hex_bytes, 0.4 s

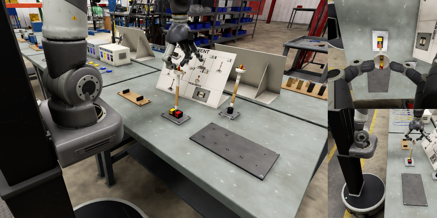R 67 251 804, 3 100 4, 70 -5 71, 32, tips 0 -29 157, 30 121 160, 0 26 160, -30 124 157. Camera 504, 1 50 87, 100 -2 0

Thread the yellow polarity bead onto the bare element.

8037FD7E3800800800CAC80080080080081D7E58008008008008067F1
